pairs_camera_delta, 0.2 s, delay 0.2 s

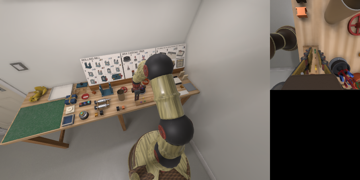R 13 86 975, 0 62 78, -28 -75 60, 19. Camera 890, 0 -62 -79

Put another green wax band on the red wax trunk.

position x=+1 y=+9 z=+11 rotation rx=+0.1 ry=+0.0 rz=+0.0
